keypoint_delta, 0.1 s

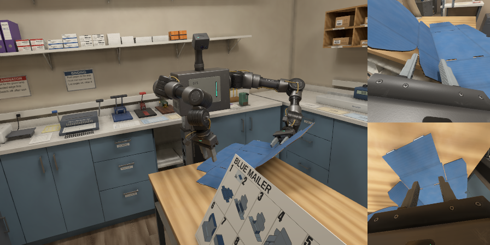R 80 487 1040, 20 96 17, -66 0 75, 44. L 459 540 1250, -67 23 -70, -64 31 71, 49. Base. Camera 594, -2 29 96, 100 8 0

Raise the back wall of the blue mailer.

L504498495490499511505505495 B500500500
